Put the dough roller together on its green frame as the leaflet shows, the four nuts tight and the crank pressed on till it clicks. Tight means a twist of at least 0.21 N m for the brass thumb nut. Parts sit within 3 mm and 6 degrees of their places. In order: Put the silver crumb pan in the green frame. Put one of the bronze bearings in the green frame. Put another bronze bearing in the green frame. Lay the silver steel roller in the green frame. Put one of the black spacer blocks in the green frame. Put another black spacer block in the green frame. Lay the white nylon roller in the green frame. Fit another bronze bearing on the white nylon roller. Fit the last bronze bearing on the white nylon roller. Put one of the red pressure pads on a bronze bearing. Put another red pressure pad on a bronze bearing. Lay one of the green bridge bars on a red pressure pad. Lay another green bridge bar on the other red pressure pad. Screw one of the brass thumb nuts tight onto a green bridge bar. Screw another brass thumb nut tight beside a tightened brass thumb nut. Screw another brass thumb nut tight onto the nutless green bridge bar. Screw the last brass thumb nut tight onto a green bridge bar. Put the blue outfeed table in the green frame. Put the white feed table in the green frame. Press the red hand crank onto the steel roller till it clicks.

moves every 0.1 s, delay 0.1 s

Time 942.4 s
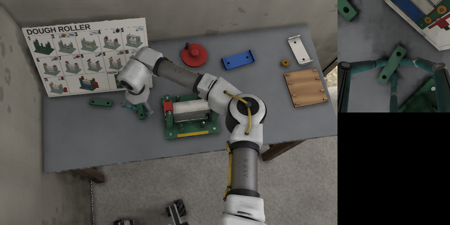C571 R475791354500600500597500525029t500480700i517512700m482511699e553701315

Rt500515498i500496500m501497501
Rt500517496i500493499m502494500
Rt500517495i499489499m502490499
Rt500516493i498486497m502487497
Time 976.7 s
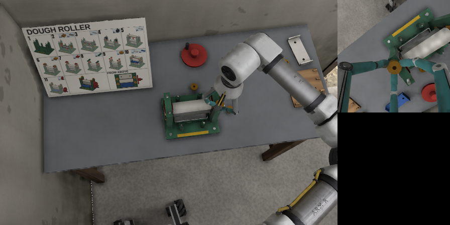C571 R545747342500600500447500585022t500483698i516510698m486509698e611681282

R498500498t501518494i467482484m531487487
R498501499
R499502499
R499503499
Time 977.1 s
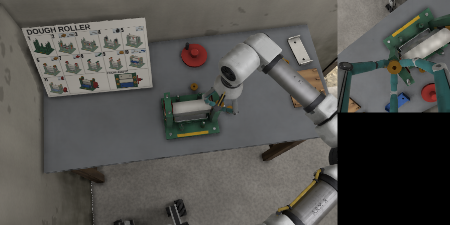C571 R545748342500600500447500585022t500483698i516510698m486509698e611681282

R499504499
R499505499
R499504499
R499503499
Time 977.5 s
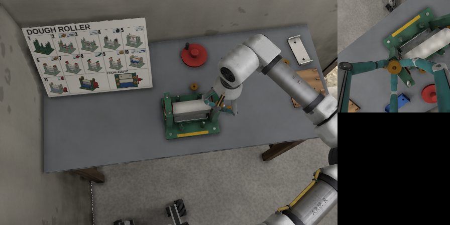C571 R545750342500600500447500585022t500483698i516510698m486509698e611682282

Rt501518494m530488487
hold
hold
R500500499500525500500
R500500499500550500500
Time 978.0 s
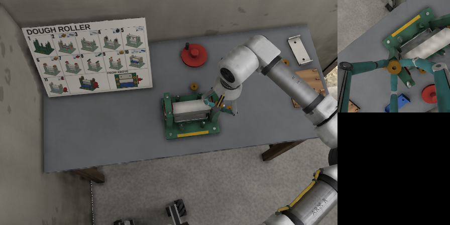C571 R545750342500600500448500585022t500483698i516510698m486509698e611682282

R500500499500569500500
R499500499500574500500
R499500499500576500500e501499499
R499500499500576500500
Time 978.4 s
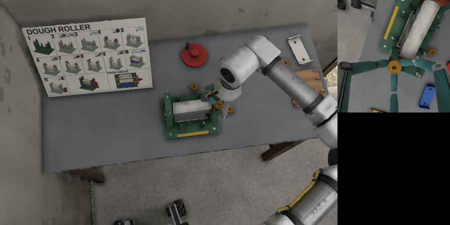C571 R545750341500600500521500598022t500483698i516509698m487509698e611683282

R499500499500577500500t501519494i465483483
R499500500500577500500
R500500500500577500500t501519494
R500500500501576500500t501519494
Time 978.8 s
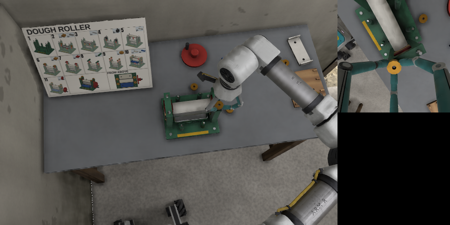C571 R545750341500600500590500544022t500482698i516509698m486508698e611683283

R501500500501576500500t501519494i466484484e501499498
R501500500501576500500t501518494
R501500500500577500500t501518494
R501500500500577500500t501518495i466483484m530489488
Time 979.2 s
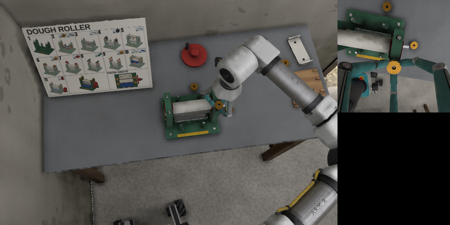C571 R545750341500600501590500457022t500482698i515509698m486508698e611682282

R501500500500577500500t501518495
R502500500500577500500t501518495i467483484e501498499
R502500499500577500500t501517495i468483485m529489488
R502500499500576500500t501516495i469484486m528490489
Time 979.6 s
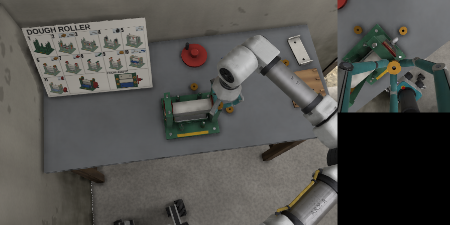C571 R544750341500600500522501403022t500483699i515510698m485508698e611682282

R501500499500576500500t501515495i470484486m528491489
R501500499500576500500t501515495i471484487m527491489
R501500499499577500500t501514495i472485487
R502500498499577500500t501514496m526491490e501499499
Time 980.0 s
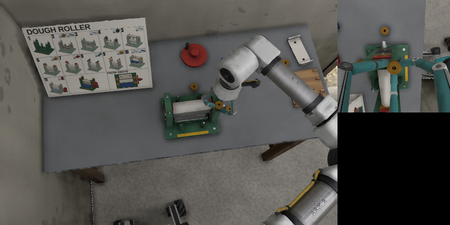C571 R544750342500600501438500422022t500483698i516510698m486509698e611683282

R502500498499577500500t501514496i471484487m527490490
R501500498500576500500t501515495i470484486m528490488
R501500497500576500500
R501500497500572500500t501515496m527490489
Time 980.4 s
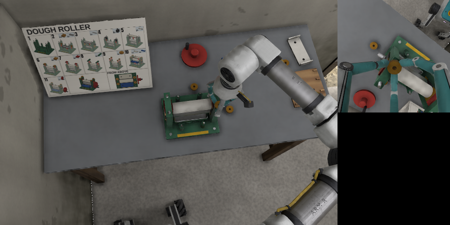C571 R545750342500600500400500500022t500483698i516510698m486510698e611683282

R500500497499552500500t501515496i469484486m527489489
Rt501515495m528488488
Rt501515495m527489489
Rt501514496i470485487
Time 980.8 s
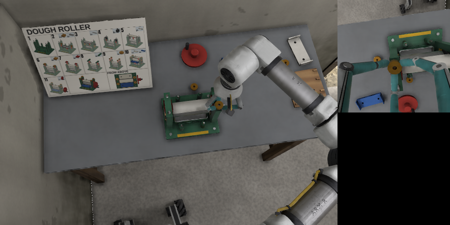C571 R545750342500600500415500553022t500483698i516510698m486510698e611683282

Rt501513496m526490490
hold
Rt501507498i485492495m513495496
Rt500501500i500500501m501500500
R499500498500485500500t500499500i501500500m499500500
R499500498500462499500t500498500i501501500m499501500e501497499
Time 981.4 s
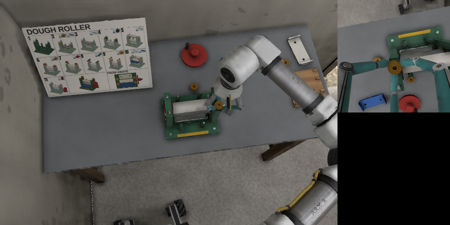C571 R545750342500600500416500554025t500483699i517511699m485511699e611683282

R499500499500440499500t500498500i501500500m499501500
R499499499500429500500t500497500i502501500m499502500
R499499499500425500500t500497500i503501499m499502499
R499498498500424500500
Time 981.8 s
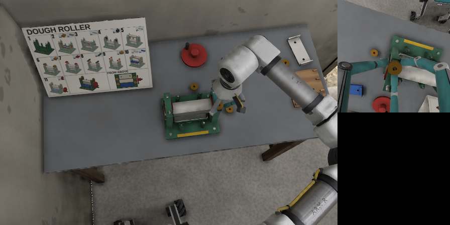C571 R545751341500600500401500489030t500480699i519512699m483512699e611683282

R499498498500424500500i500499500
R499498498500424500500i498499500
R499499499501424500500t500498500i499499501m498500501e501497499
R499499499501424500500t500497501i501500501m497500501
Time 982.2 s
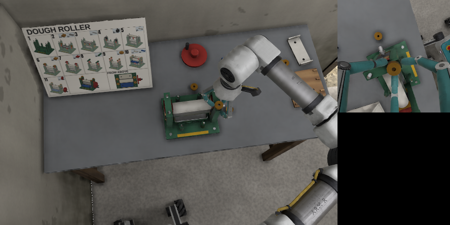C571 R545751341500600500447500415032t500478699i520512698m481513698e611683282

R499498499501424500500
R500498499500425499500
R500498499500425499500
R499499499500424500500i501500500
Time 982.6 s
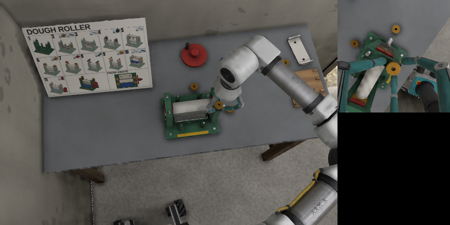C571 R545751341500600500533500406036t500475700i521512699m479513699e611682282

R499499498500424500500m499500500
R499499498500424500500t500499500e502497498
R499498498500424500500
R499498499500424500500
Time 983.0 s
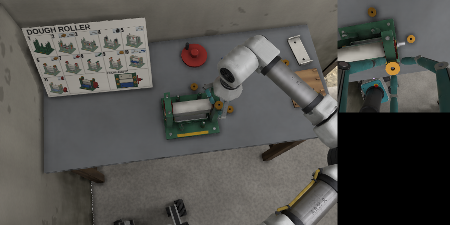C571 R545751341500600500594500467038t500475700i522512699m478513699e611682282

R500499498500424500500
R500499499500424500500
R500499499500424500500
R499498499500425500500
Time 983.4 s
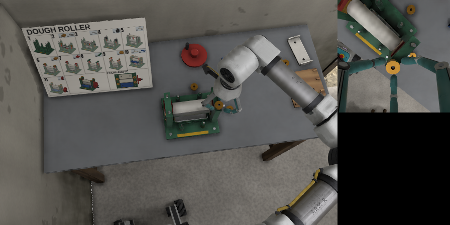C571 R545751342500600500578500563038t500474700i522512699m478513699e611682282

R499498498500425500500
R499498498500424500500e501498498
R499499499500424500500
R499498499500424500500
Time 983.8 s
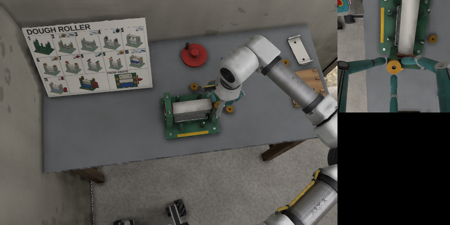C571 R545750341500600500511500599038t500474700i522512699m478513699e611682282

R499499499500438500500
R500499499500461500500
hold
hold
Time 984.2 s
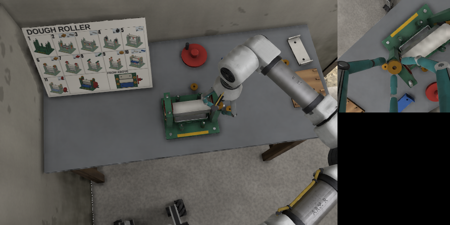C571 R545751342500600500448500585038t500474700i522512699m478513699e611682282

R499498499
hold
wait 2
Rt500505500i496498500m503498500
R498499499500501500500
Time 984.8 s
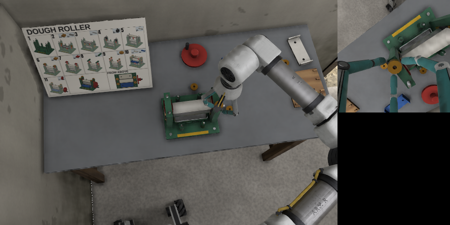C571 R545750342500600500446500584037t500475700i521512699m479513699e611682282

R497499498500502500500t500505500i496498500m503498500
R496499498500506500500t500505500i500501500m503498501
R497499498501526500500i501501500m503498501
R498499498501550500500t500501500m504498500
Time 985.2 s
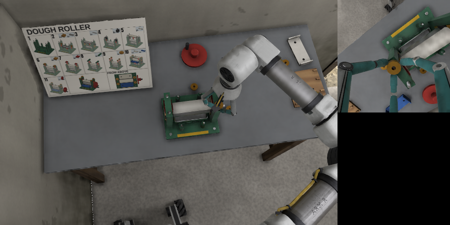C571 R544751342500600500454500589029t500481700i519511699m483510700e611683283

R499499498500567500500t500512496i485491495m513492495e501499499
R499499498500573500500t500522491i472484489m525484488
R499498499500575500500t500526489i471483487m528482486
R499498499500576500500t500523491i475486489m524484488
